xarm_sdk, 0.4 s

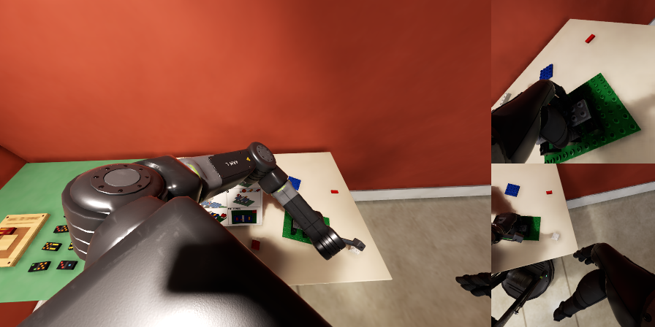R 333 -330 297, -57 29 -77, 81 8 -58, 96, tips 15 -12 123, 21 106 124, 4 106 125, -13 107 122, -28 104 102. L 380 -25 25, 0 -1 -100, -88 -47 0, 0, tips 17 -36 103, 20 -54 103, 7 -46 62, -10 -43 56, -22 -42 51. Base. Head 40 52. Camera 49 45 722, 47 40 -79, 64 -77 0
right.set_servo_cartesian([333.0, -330.3, 297.2, -143.1, -16.5, 83.4])
right.set_gripper_position(850)
right.move_thumb(14.9, -12.0, 123.1)
right.move_index(21.1, 105.7, 124.2)
right.move_middle(4.0, 106.3, 125.3)
right.move_ring(-12.5, 106.7, 121.6)
right.move_little(-28.2, 104.4, 102.2)
left.set_servo_cartesian([380.3, -25.1, 25.4, -180.0, -0.4, -61.7])
left.set_gripper_position(0)
left.move_thumb(17.4, -35.9, 103.2)
left.move_index(19.7, -54.1, 102.7)
left.move_middle(6.5, -45.7, 61.8)
left.move_ring(-10.1, -43.1, 55.9)
left.move_little(-22.1, -42.3, 50.8)
base.move(0.0, 0.0, 0.0)
head.move(39.9, 52.0)

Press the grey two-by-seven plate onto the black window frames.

right.set_servo_cartesian([332.6, -330.1, 297.3, -143.2, -16.4, 83.4])
left.set_servo_cartesian([379.7, -25.4, 24.8, -180.3, -0.6, -61.6])
left.move_thumb(17.7, -35.4, 104.2)
left.move_index(19.6, -55.3, 102.5)
left.move_middle(6.6, -45.5, 63.1)
left.move_ring(-10.4, -42.5, 56.2)
left.move_little(-21.5, -41.9, 51.1)
base.move(-0.1, 0.1, 0.0)
